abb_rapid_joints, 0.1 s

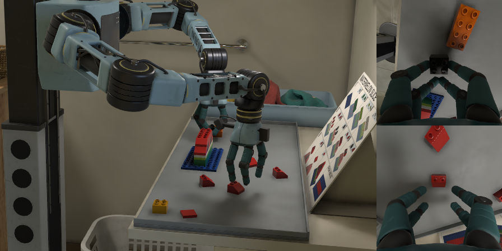R joints 69 47 -77 91 76 -87 -23, 512 -235 58, 0 0 -100, 42 91 0, 45, tips 19 -31 131, 19 31 131, -19 31 131, -19 -31 131. L joints 96 55 -116 122 -99 70 85, 386 195 46, 0 0 -100, 95 31 0, 27, tips 19 21 131, 19 -22 131, -19 -6 131, -19 6 131. Torso joints 680. Base. Camera 552 -1675 559, -12 96 -26, 99 13 3
T_ROB_R: MoveAbsJ [69.0,47.0,-77.0,90.5,75.7,-87.5,-22.9], vmax, fine, tool0;
T_ROB_R: g_MoveTo 45.5;
T_ROB_R: Set_thumb [18.7,-31.0,131.0];
T_ROB_R: Set_index [18.6,30.7,131.3];
T_ROB_R: Set_middle [-18.6,31.3,131.2];
T_ROB_R: Set_ring [-18.6,-30.7,131.2];
T_ROB_L: MoveAbsJ [95.5,55.4,-115.7,121.8,-98.9,70.3,85.1], vmax, fine, tool0;
T_ROB_L: g_MoveTo 27.5;
T_ROB_L: Set_thumb [18.6,21.4,130.6];
T_ROB_L: Set_index [18.6,-22.2,130.9];
T_ROB_L: Set_middle [-18.6,-6.4,130.7];
T_ROB_L: Set_ring [-18.6,5.5,131.0];
Set_torso [680.4];
Set_base [0.0,0.0,0.0];

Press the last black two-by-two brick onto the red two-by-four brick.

T_ROB_R: g_MoveTo 45.8;
T_ROB_R: Set_thumb [18.8,-30.8,131.4];
T_ROB_R: Set_index [18.6,31.0,131.4];
T_ROB_R: Set_middle [-18.6,31.2,131.6];
T_ROB_R: Set_ring [-18.6,-31.0,131.3];
T_ROB_L: MoveAbsJ [96.8,56.0,-114.7,122.5,-97.3,71.9,84.8], vmax, fine, tool0;
T_ROB_L: g_MoveTo 10.0;
T_ROB_L: Set_thumb [18.6,-5.5,117.6];
T_ROB_L: Set_index [18.6,17.6,108.4];
T_ROB_L: Set_middle [-18.6,28.6,103.2];
T_ROB_L: Set_ring [-18.6,-29.4,102.5];
Set_base [-0.1,0.0,0.0];
